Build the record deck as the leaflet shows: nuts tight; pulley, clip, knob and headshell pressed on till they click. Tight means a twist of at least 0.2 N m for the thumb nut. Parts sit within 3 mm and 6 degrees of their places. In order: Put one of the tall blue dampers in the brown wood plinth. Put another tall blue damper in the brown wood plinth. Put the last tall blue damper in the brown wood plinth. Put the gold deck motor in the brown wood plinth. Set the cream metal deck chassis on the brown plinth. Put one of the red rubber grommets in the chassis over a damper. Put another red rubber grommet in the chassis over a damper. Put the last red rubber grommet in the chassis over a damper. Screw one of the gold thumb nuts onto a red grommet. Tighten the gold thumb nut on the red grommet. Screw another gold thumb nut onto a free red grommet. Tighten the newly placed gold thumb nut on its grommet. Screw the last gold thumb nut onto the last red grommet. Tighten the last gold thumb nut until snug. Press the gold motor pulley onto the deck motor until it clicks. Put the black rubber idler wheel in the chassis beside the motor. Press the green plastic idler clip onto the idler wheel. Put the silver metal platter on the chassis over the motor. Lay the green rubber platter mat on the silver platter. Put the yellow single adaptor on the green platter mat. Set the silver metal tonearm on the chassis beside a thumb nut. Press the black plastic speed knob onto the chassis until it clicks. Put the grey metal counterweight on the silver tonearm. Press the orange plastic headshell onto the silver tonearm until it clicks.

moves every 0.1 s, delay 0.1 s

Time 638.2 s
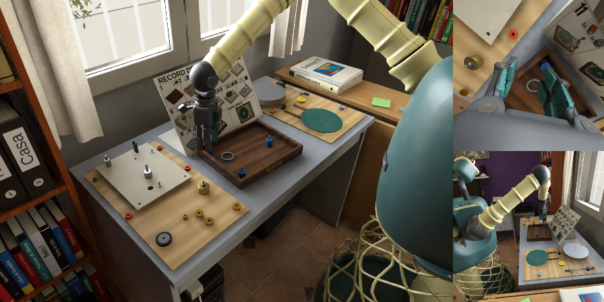C538 R480655464500600500532500595050e567537525

R497505450e480500468
R497504450e481500467
R497505450e481501467
R498511458e482505472
R499516469
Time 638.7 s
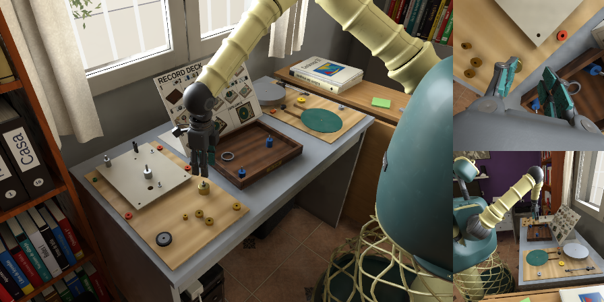C538 R479659435500600501532500595050e554537503

R500517484
R500514496
R500508501
R500503501
hold
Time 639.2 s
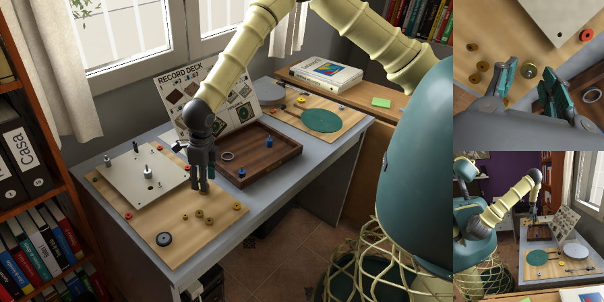C538 R479665431500600500532500595050e551540499

hold
hold
R500507500
R500513500
R500513500
R500508501e496507502
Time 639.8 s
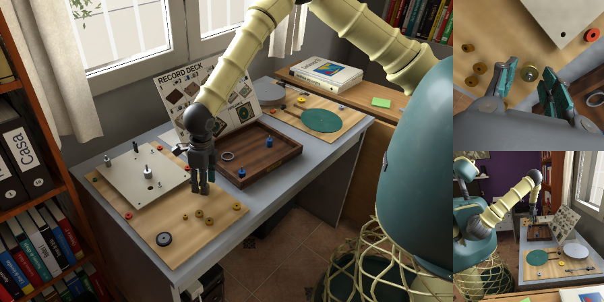C538 R479669431500600500532500595050e550541499

R500504500e498505503
Re499502500
hold
R500499500500500500460
R500499500500500500460
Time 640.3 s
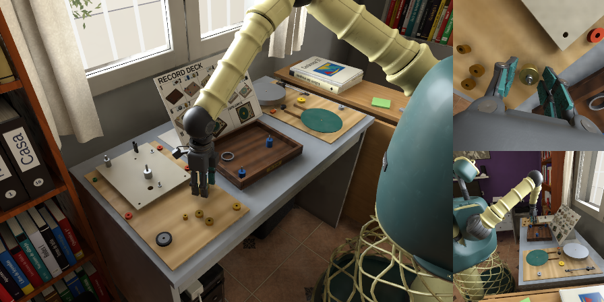C538 R478671431500600500532500595050e549543499

R500500500500500500460
R501500500500500500464
R500499500
R500494500
R500488500
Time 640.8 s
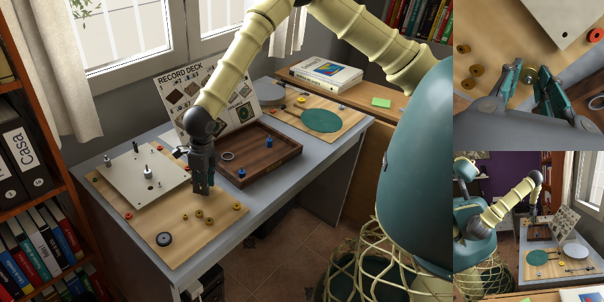C538 R478670431500600500532500595033e549543499

R501482501
R500479501
R499482500
R499488499
R500494499
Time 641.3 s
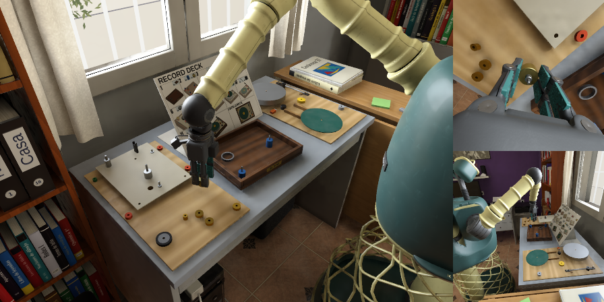C538 R478661432500600500532500595033e552538500

hold
hold
hold
R504499508e503501509
R509498517e508499517
R514497527
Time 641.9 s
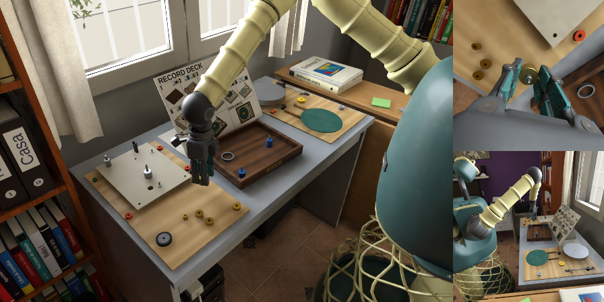C538 R479661434500600500532500595033e554537504

R517496535
R520496540e523493532
R522496543e525495534
R521498543e525495532
R520499542e525496530
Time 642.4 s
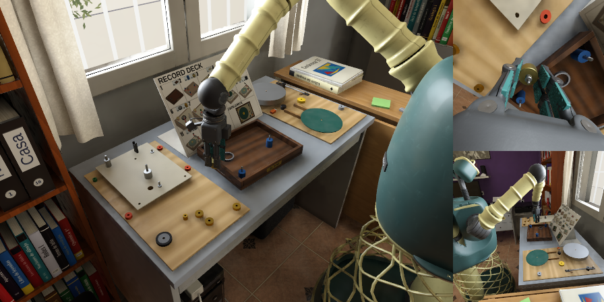C538 R490659455499600500532501595033e567533521

R518504537e521499526
R516509531e515503521
R510511518
R504511507
R500506501
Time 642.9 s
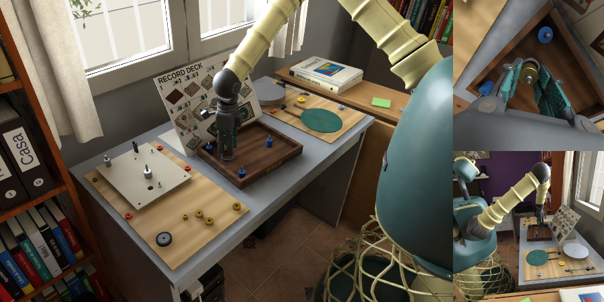C538 R498663471500600499532501595033e574534530

R499502500
hold
hold
hold
R500500500
R500502500
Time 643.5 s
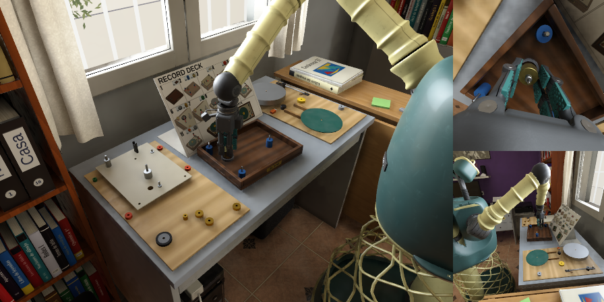C538 R498664471500600500532500595033e574534530

R500503500
R500503500
R500503499
R500503499
R500504500
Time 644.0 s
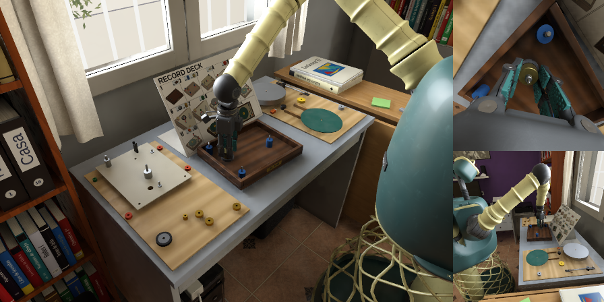C538 R498666471500600500532500595033e573535530

R500504500
R500503500
hold
hold
R500500500500500500514
R500500500500500500512
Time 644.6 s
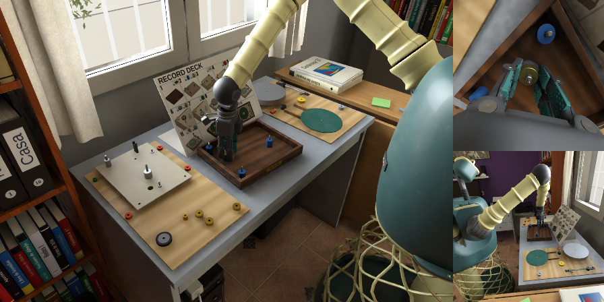C538 R497668471500600500532500595033e572536529

hold
hold
R501494499
R501484499e508495503
R497474497500498500500e509494504
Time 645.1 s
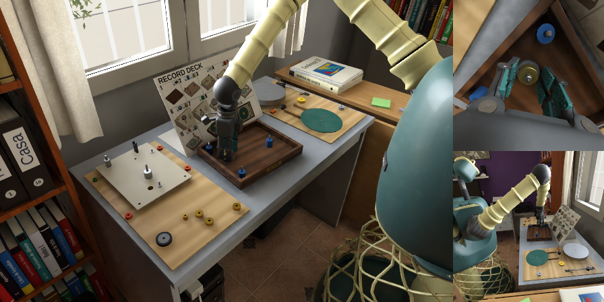C538 R498667471500600500532500595045e572535529

R489470494500494500500
R477476490500489500500
R467489487500485499500
R461498486500482499500e475521491
R460499486500481500500e474523490
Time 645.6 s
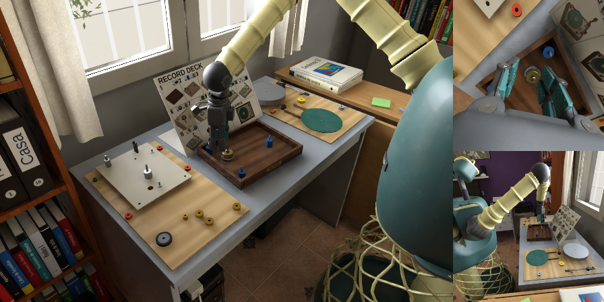C538 R488655467500600500517500599045e571535528

R461498485500481501500e475521488
R462499484500481501500e475520486
R462501484500481501500e475521484
R461501484500482501500e475522482
R461499483500482501500e475522480
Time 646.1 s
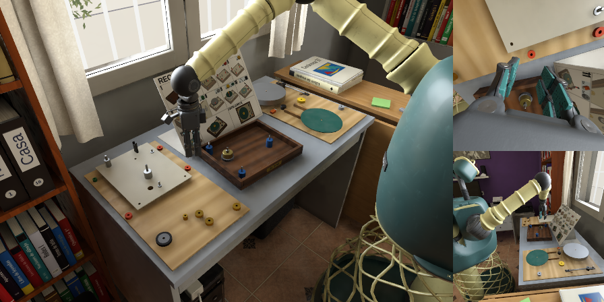C538 R464655458501600500476500597045e554550519

R461498483500481501500e475522478
R460498484500481501500e476522476
R460499485500481501500e477524475
R461503485500482501500e478525474
R463508486500483501500e478527473
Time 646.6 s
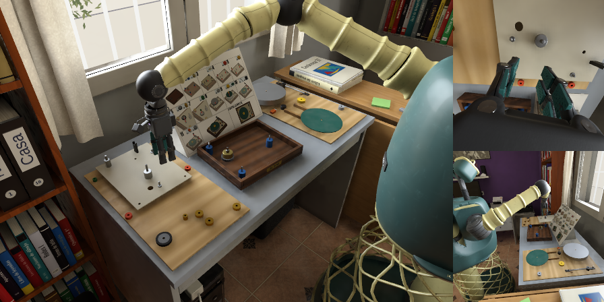C538 R445654450501600500446501584045e543561508

R472513489500486501500e483524478
R486516493501493501500e491516488
R495512497501498502500
R499505499
R500502500
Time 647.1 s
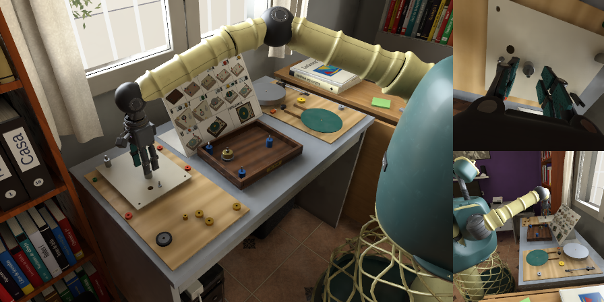C538 R432660445500600500431500572045e535572499

R500501500500500500500
hold
hold
hold
R501505501
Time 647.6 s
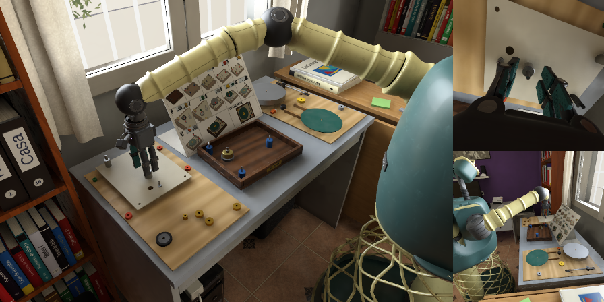C538 R432660445500600500430500572045e535572499

R501511501
R501515501
R500515500
R500511500
R500507500
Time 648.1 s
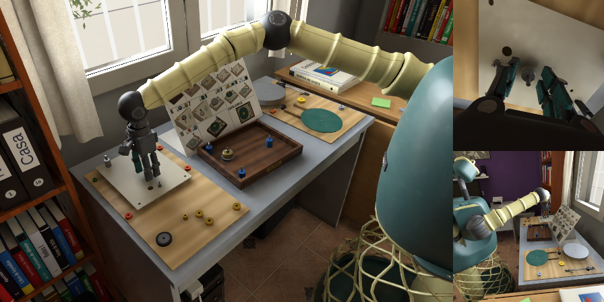C538 R433667445500600500431500572045e534574499

R501503500
hold
hold
R500499500500500500460
R500500500500500500460
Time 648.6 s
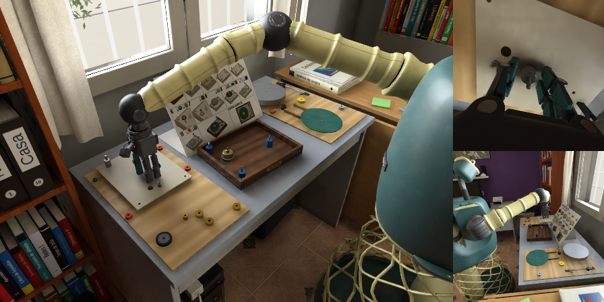C538 R433668445500600500431500572040e534575499

R500500500500500500460
hold
R500499500
R499494500
R499488499
R500480499e503492502
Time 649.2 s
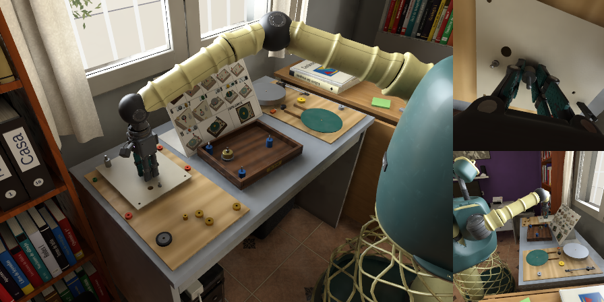C538 R433668445501600500430501572023e534575499

R501476499e504490502
R501478500
R500485499
R500492499
hold
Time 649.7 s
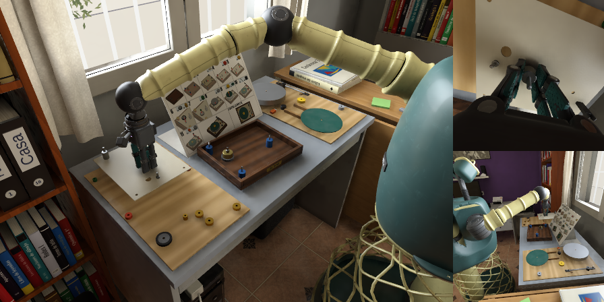C538 R433659445501600500431501572023e536571499

hold
R508496494
R517495485
R527493476e507483504
R535493469501500501500e508480503
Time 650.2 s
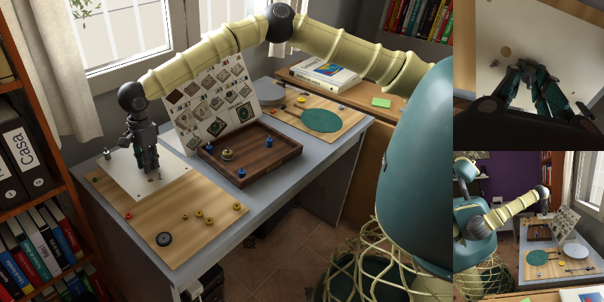C538 R438658441501600500431501572023e538566500

R540492467501503501500
R542492469500507500500
R541492477500512500500e511475501
R539493486500516500500
R535493493500518500500
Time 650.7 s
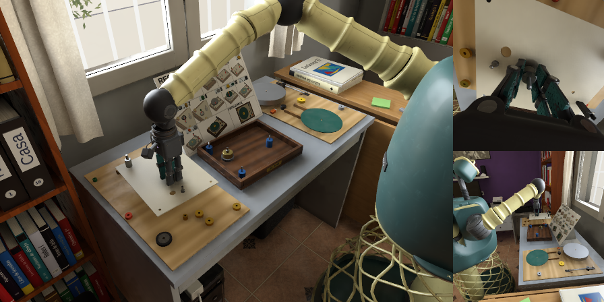C538 R457655426500600500439499579023e542555500

R533493498501519500500
R531494504501519500500e515479506
R529494509501518500500e516481510
R527495516500518499500e518480511
R526495521500518499500
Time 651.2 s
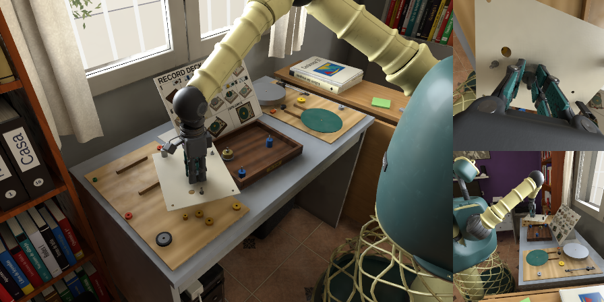C538 R477653427499600500473500596023e553540505

R523495524501518500500
R519495526502519500500
R517496527501519499500e518486512
R515496528501518499500e518489515
R514496529501518500500
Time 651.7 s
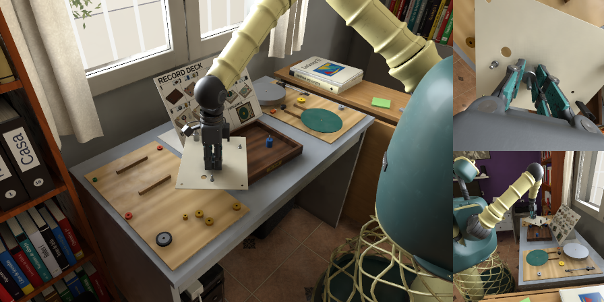C538 R488652441500600500509500600023e564531513

R515496529501518500500
R516497529501518500500
R516497530502518499500e519489511
R518497529502518499500e519490511
R519497528501518500500e520488509
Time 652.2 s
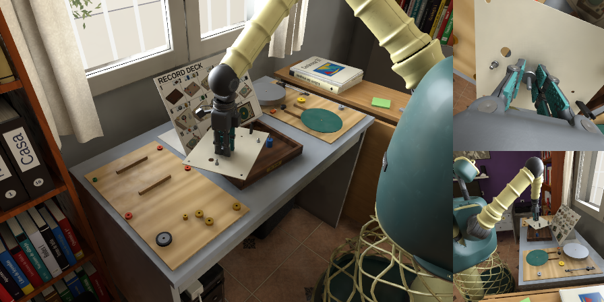C538 R497651457500600500544500590023e575524520

R520496526501518500500e521486507
R521497525501518499500e520487505
R522500522501517499500e518488503
R521502519501516499500e515489501
R515506512501510499500e507494498
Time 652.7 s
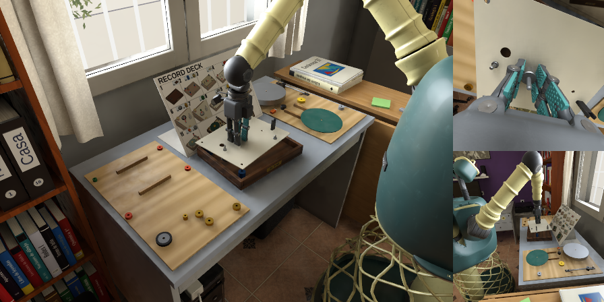C538 R507651470500600500570500572023e585519523

R506509505501504499500e497500496
R501507501e494502496
R500502500e496501497
Re499500497
R500497500501500499500
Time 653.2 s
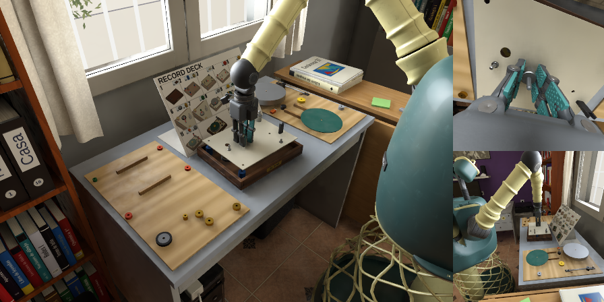C538 R511656473501600500577500564023e586518523

hold
hold
R500498500501501499500
R500498500501502498500
hold
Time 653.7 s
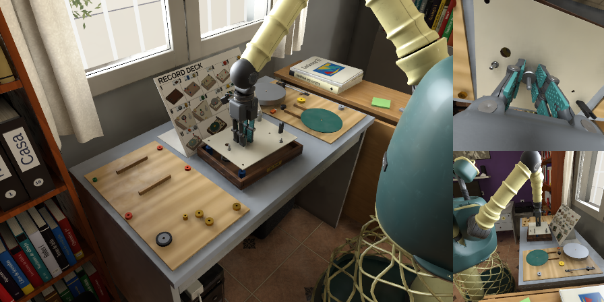C538 R511655474501600501577498563023e585518522

R500499499
R500501500
R500502500
R500503500
R500503500
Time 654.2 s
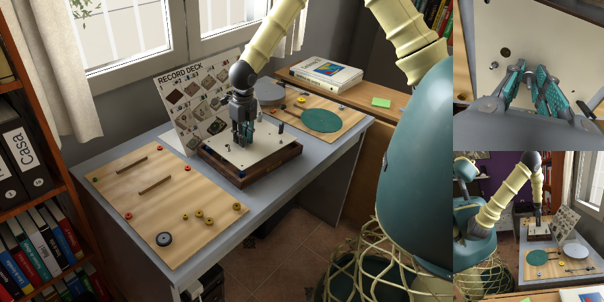C538 R511657474502600501578498563023e584518522

R500502500
hold
hold
hold
R501502499
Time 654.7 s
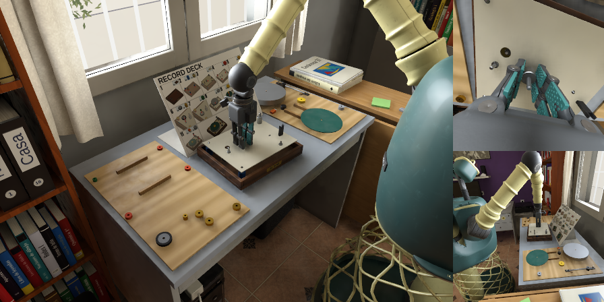C538 R511658474502600501578498563023e583519522

R501507500
R500508500
R500505500
hold
hold
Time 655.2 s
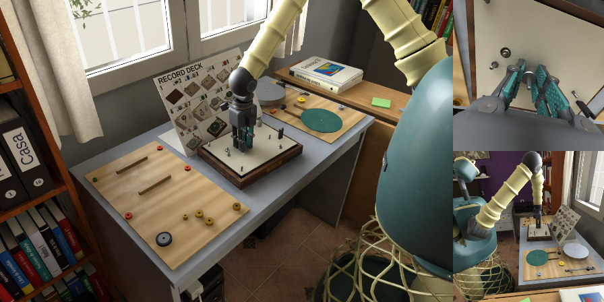C538 R511662474502600501578498563023e581520521

hold
R500501500500500500515
hold
hold
hold
R501495500
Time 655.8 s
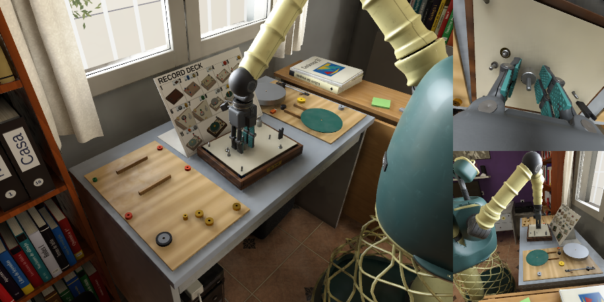C538 R511662474502600500578498563038e581520521

R500487500e508496504
R500475499e514493506
R500464499e520489505
R490468496500500500495e511493500
R472484491e489504493
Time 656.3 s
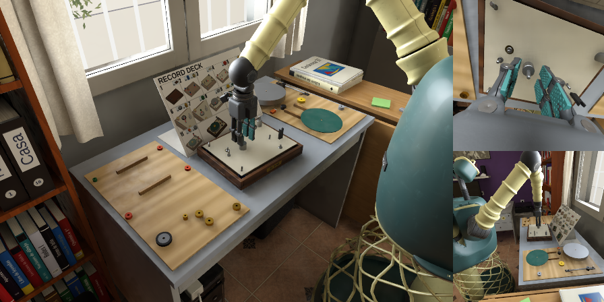C538 R510650474502600501578498563038e588516522

R459502487500499500500e471513488
R455514486e464519486
R456518486500499501500e462523484
R455521486500498501500e462526484
R453522485e463527483
